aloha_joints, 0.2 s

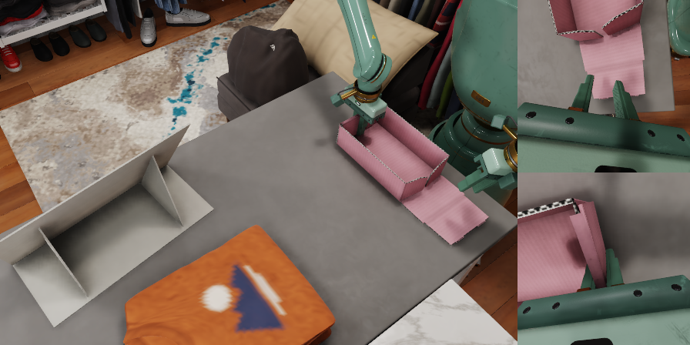R joints 110 28 -123 102 -107 69 53, 493 -118 17, 0 1 -100, -1 -100 -1, 9. L joints 73 58 -61 121 107 -94 -32, 489 215 115, 21 -34 -92, -85 41 -34, 31. Torso joints 257. Base. Camera 1216 448 925, -36 -51 -78, -82 57 0
[1.282, 1.013, -1.070, 2.107, 1.871, -1.634, -0.556, 0.28, 1.926, 0.481, -2.145, 1.782, -1.860, 1.209, 0.922, 0.08, 0.257, 0.000, 0.000, 0.000]

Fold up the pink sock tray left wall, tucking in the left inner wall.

[1.138, 1.172, -0.955, 2.070, 1.920, -1.453, -0.969, 0.17, 1.906, 0.417, -2.121, 1.754, -1.856, 1.216, 0.957, 0.04, 0.257, 0.000, 0.000, 0.000]
